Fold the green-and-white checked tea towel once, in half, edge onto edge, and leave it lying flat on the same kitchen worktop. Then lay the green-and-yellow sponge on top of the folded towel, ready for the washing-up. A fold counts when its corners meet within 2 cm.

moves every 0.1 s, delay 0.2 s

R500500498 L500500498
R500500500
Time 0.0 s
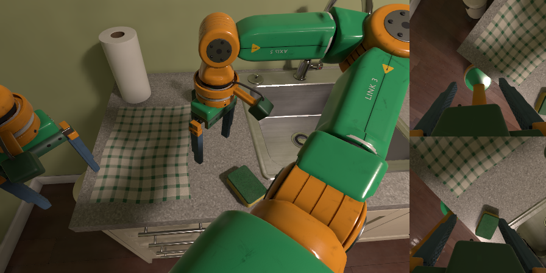C551 R505591318499600500566501576080e553532312 L438587291500600499565501576080e438525240

R500499505502503501500
R501499514505507503500
R501500523507511505500
R502501532508514506500e508517500
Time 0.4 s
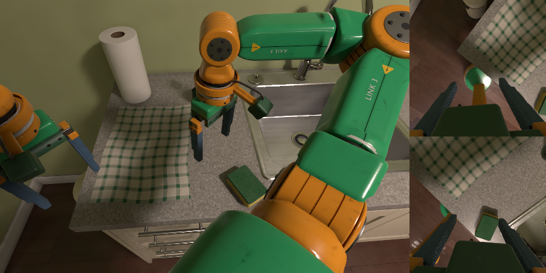C551 R505591321498600502568500573080e554533312 L438587291500600499565501576080e438525240

R502502538510517507500e508520500
R502503542512519507500e505525502
R500504543512520507500e499528506
R497504543512520507500e493531508
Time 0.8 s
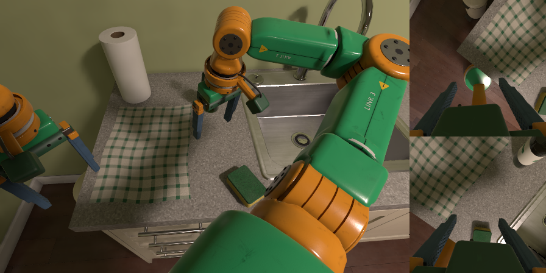C551 R505592335489598515583501556080e557541312 L438587291500600499565501576080e438525240

R492503541513520506500e486531510
R487501539514518504500e478525512
R481496536515515503500e475518512
R479490532515513503500e473512511
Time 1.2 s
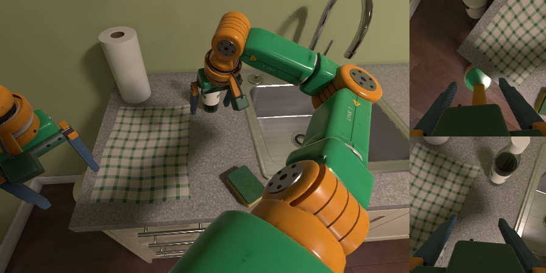C551 R502595353487593534595502530080e554554315 L438587291499600499565501576080e437525240

R478484527516511502500e472507510
R479479522516509501500e472502509
R481477518515507502500e475499507
R485479513512505502500e483499504
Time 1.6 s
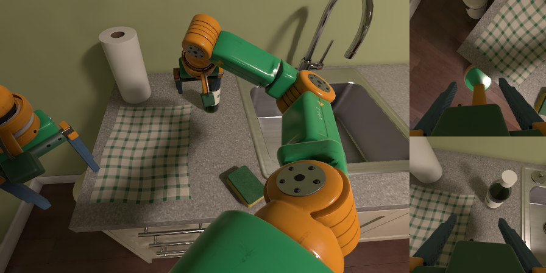C551 R493590366493584554599501512080e542559320 L438587291499600499565501576080e438525240

R490485508509503501500e487496503
R495491503e495499501
Re499501500
R500499499501500500500
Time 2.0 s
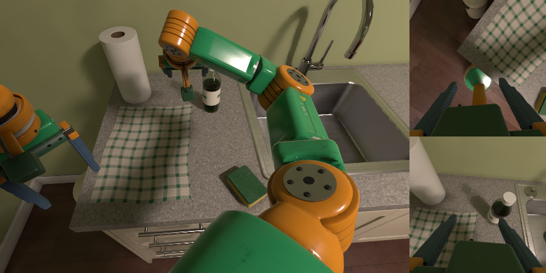C551 R488583372496575566600501505080e534558322 L438587291499600499565501576080e438525240

hold
hold
hold
hold
R500499496
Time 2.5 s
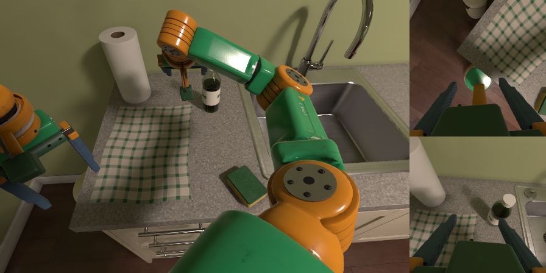C551 R487583372496574567600501505080e533559322 L438587291500600499565501576080e438525240

hold
hold
hold
R498505502500500500495 L513506500504504502495
R496512505500500500489 L526513502508508504489
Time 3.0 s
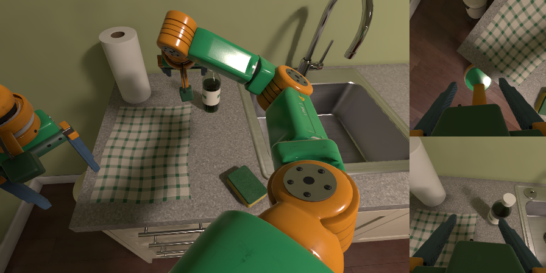C551 R487583371496574567600501505080e533559323 L438587291500600499565501576080e438525240

R496517508 L534517503510511504500
R496519510501500501493 L538520504511513504493
R496519510 L536520506511513505500
R495519509500499500494 L533519508511513505494
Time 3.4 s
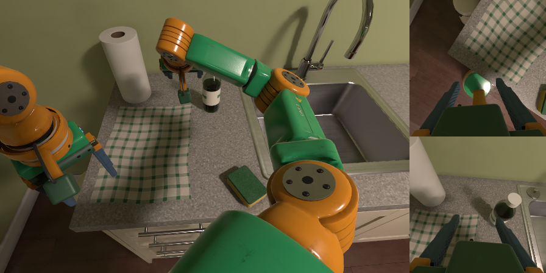C551 R486588374496574567600501505069e532560322 L447592293495599508572498569069e439522238

R495521509 L531519507512513504500
R495522509501500500493 L529519506512513504493
R495521508 L526518506511514504500e513506510
R497518507 L523517506510513504500e505513511
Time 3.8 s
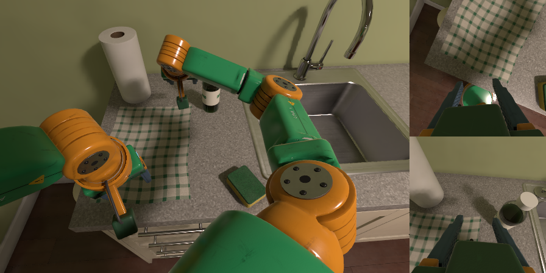C551 R483597379496574567600501505056e530563322 L461600298489596526584495553056e445520240

R499511504 L515511503507508502500e492520509
Le481524505
Le478528503
Le480531503
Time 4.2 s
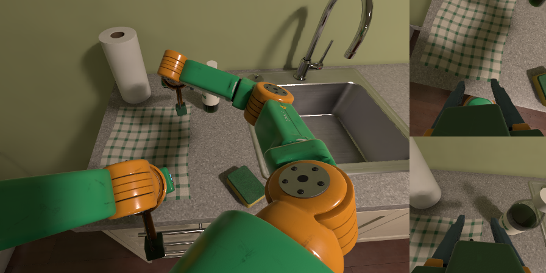C551 R482605383496574567600501505049e527566321 L471607301489591541593494537049e447525245

L500500499e484533503
R500500499 Le489534503
Le491535501
R500502500500500500497 L502502500502502501497e495535501
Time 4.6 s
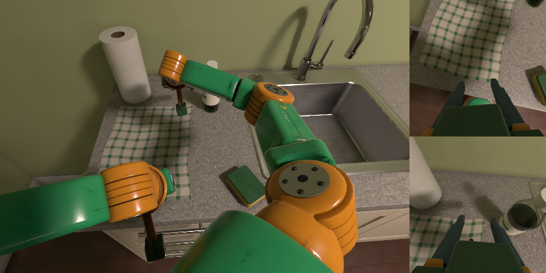C551 R482605383496574568600501505049e528566321 L471607301490590541593493537049e439537246

R499509503500500500507e498500499 L508509503506507503500e500528502
R497517506e492506498 L513515507510511505507e504518502
R498519507 L514518508512512505500
R499520507 L513518507512513505500
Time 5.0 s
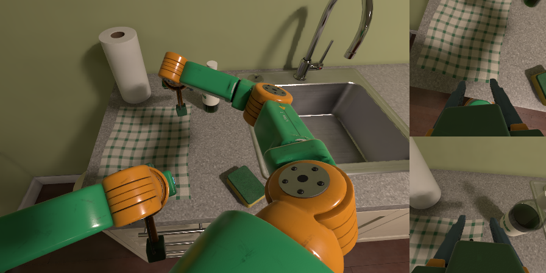C551 R482607384496574567600501505046e527566321 L472609302490589545594494533046e437551246

R499519506 L511517506511513505500
R499518506 L509517505510511504500
R499519506 L506519505506508503500
R500518505 L503518504503504501500
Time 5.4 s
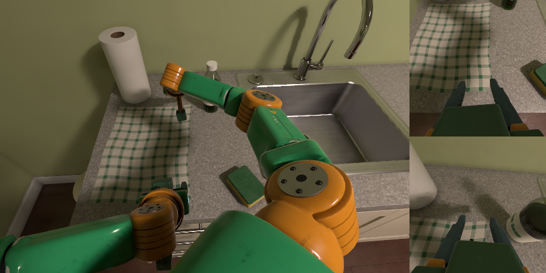C551 R481616388496574567600501505046e523569320 L478616307493579561599498514046e438557247

R500510502 L501510502
R500503499
hold
hold
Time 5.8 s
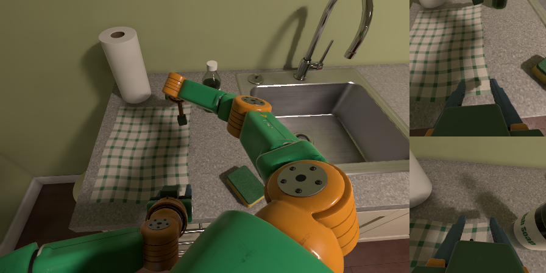C551 R480623391496574567600501505046e519571319 L480623309496574567600500506046e440562246

hold
hold
L500500498
L500499497
hold
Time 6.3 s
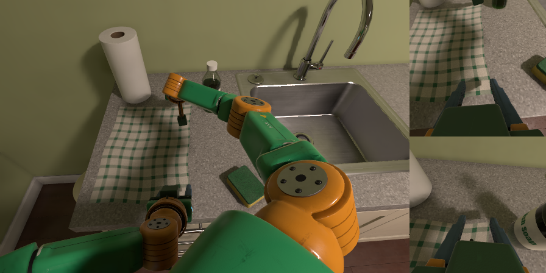C551 R480623391496574567600501505046e519571319 L480623309496574567600500506046e439562247

hold
L500500499
hold
R501504498 L500507500500500501500
R501512498500500501500 L500517502
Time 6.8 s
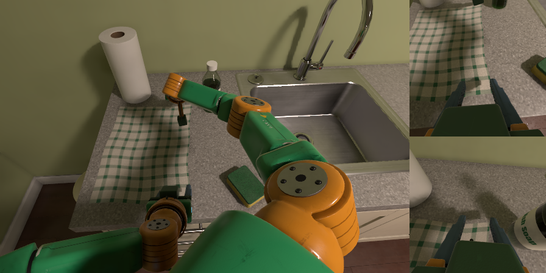C551 R480623391496574567600501505046e519571319 L480623309496574567600500506046e439562247

R501516498 L500520503500500501500
R501515498 L500517500
R501510498 L500511498
hold
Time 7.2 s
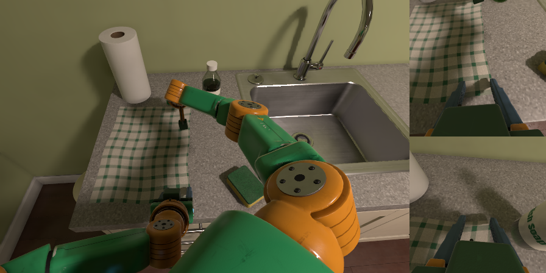C551 R481629391495574567600502505046e518573318 L480630311495575566600502506046e442565247

hold
hold
R500501499
R500502499
hold
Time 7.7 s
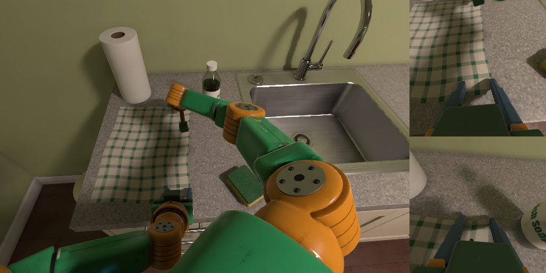C551 R481630391495574568600502505046e517574318 L480631311495574567600501506046e442566247

hold
R499502499499500500492 L498503499498500500492
R497503499499500500490 L497503499498500500490
R495503499500500500490e494497501 L495503499499500500490
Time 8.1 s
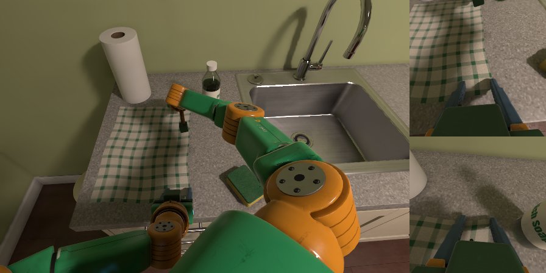C551 R480630392495573568600502505046e516574319 L480631311495574567600501506046e442567247

R493502498500500500490 L494503499499500500490
R494503499499500500490 L493503499499500500490
R493503500499500500490 L492503499499500500490
R493503499499500500490 L492503499499500500490
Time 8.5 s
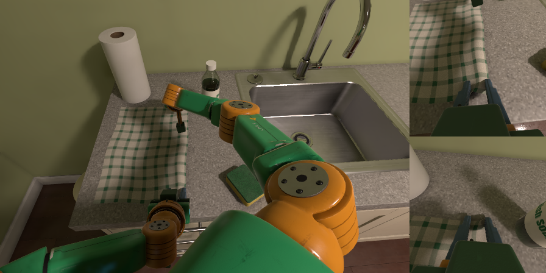C551 R478630391496573568600501505021e514573319 L478631311496574567600501506022e440566247

R493503499499500500492 L493502500499500501491
R494504500500500500494 L493502500499499501494
R494504500 L493502499499499500500
R496504499e494496500 L495502499
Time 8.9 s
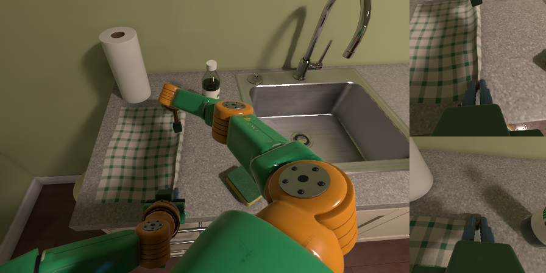C551 R476630391496574567600501505004e511572319 L475631312495574567600501505004e439565247

R497504500
hold
hold
hold
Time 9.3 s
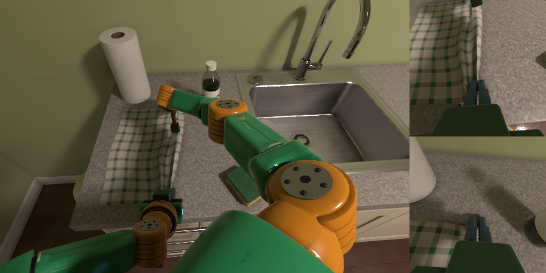C551 R474630391496573568600501505003e508571318 L474631312495574567600501506003e438565246

R500492500 L499491500500501500500
R502480499 L500479501500503500500
R504468499499500500500 L502468500501504500500
R505461498 L505462497502505500500
R507457497 L507457496502505500500
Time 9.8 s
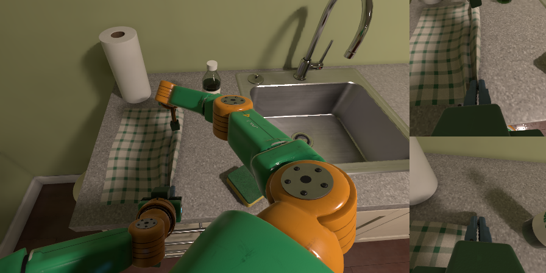C551 R475627390496574567600501505003e513569319 L475627311497574567600501504003e437562245

R508456498 L507455497502505499500
R510456500500499500500 L509455498502506499500
R512456502 L511456498502506500500
R513455503 L513456498502506500500
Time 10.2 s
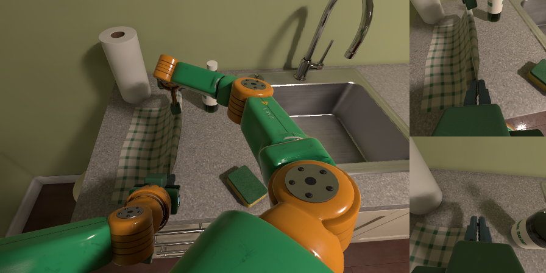C551 R477609390496574567600501505003e519562322 L477609311502573569600500496003e433550244

R513456502 L514456498502505500500
R511457500 L514458497503505500500
R511458499 L514460497503506499500
R511462499501501500500 L513465498502505499500
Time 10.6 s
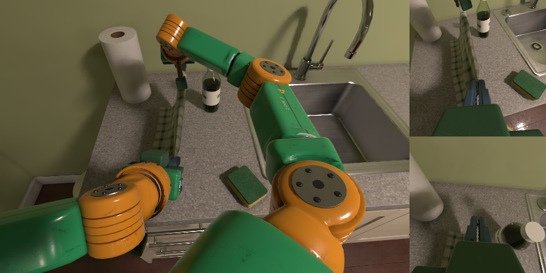C551 R483590391495575566600501506003e524555323 L482589311508571570599500488003e434538242

R511467499 L512470499501504500500
R511474499 L511475499501504500500
R510480499 L509480498502503499500
R506488499 L505488498
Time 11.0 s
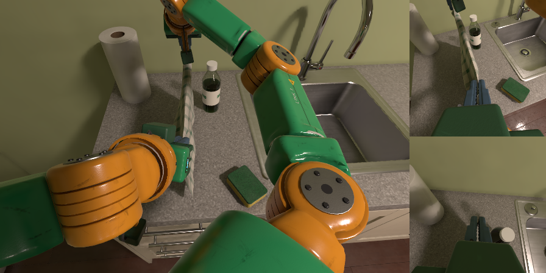C551 R487574392495575566600502506003e525548324 L488574311513569571598501482003e436530241

hold
L500499497
hold
hold
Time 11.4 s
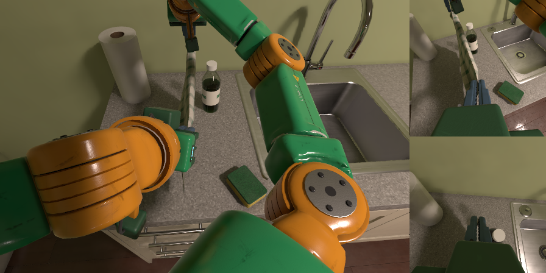C551 R489569392495575566600502506003e525546324 L490569312515568572598500479003e436528241

hold
hold
hold
hold
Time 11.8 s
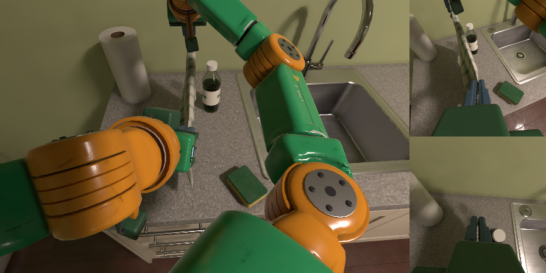C551 R489569392495575566600501506003e525546323 L490569312515568572598500479003e437528241

hold
hold
hold
hold
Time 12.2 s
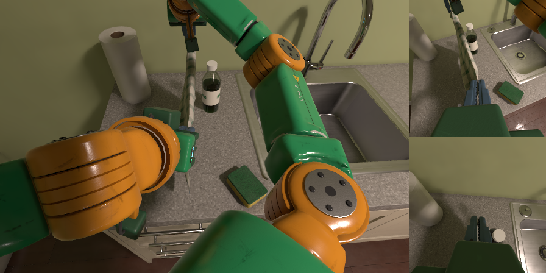C551 R489569392495575566600501506003e525546323 L490569312515568572598500479003e437528241

hold
hold
hold
hold
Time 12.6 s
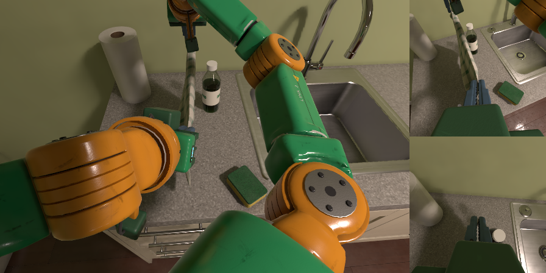C551 R489569392495575566600501506003e525546323 L490569312515568572598500479003e437528241

R494510498502498500500 L494511497499499501500
R488520497504496500500 L488521497499497501500
R484523497504496500500 L484524497498496500500
R482522497503496501500 L481524495498495500500
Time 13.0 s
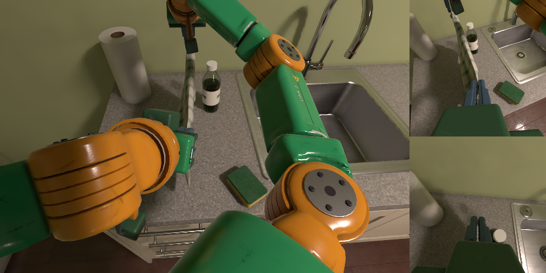C551 R488571392495574567600501507003e526547324 L489571311515568572598500480003e436529241

R480520496503495501500 L479523495498495500500
R479519496503495501500 L479521496498495501500
R479520497503495501500 L479520497498496501500
R479520498503495501500 L477519498498496500500
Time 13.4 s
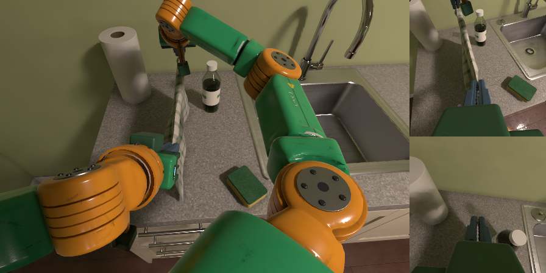C551 R481581391490570571599501513003e526552324 L481581311510569571599500486003e432534239

R478519497502495501500 L476519497498495500500
R479518497502496501500 L476520496498495501500
R479517497503496501500 L477521497498496501500
R480517497503496501500 L478520497498496501500
